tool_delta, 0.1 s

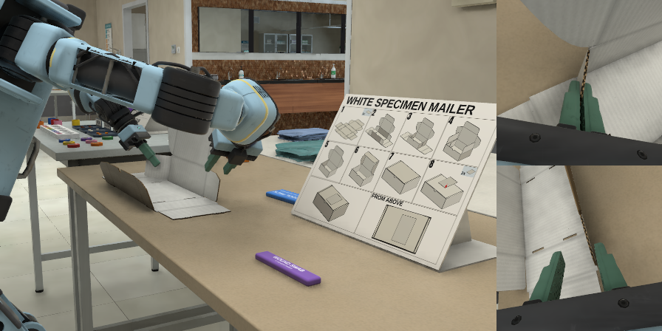R -72 239 1336, -45 66 60, 88 22 42, 38. L -266 274 1620, 63 76 -17, -13 -11 -99, 2. Base. Camera 331, 0 17 98, 100 0 0

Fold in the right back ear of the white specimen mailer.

R492517500505503492500 L498499502501499500498 B500500500
